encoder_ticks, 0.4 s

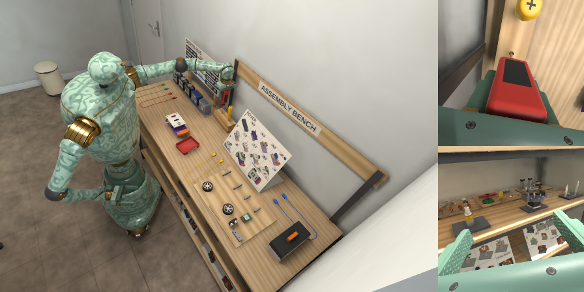R joints -19 39 -59 83 35 79 113, 208 -217 733, 96 26 -7, 27 -94 19, 110. L joints 104 44 -100 42 -118 110 -84, 591 476 1061, 1 -1 -100, -73 -68 0, 42. Torso joints 354. Base. Camera 745 -859 2033, -7 67 -74, 97 20 9
1828,2491,1382,2990,2451,2942,3338,110,3228,2550,912,2531,707,3297,1088,42,354,0,0,2048

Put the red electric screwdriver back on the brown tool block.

1828,2491,1382,2990,2451,2943,3338,110,3220,2554,916,2540,708,3287,1098,32,354,0,0,2048
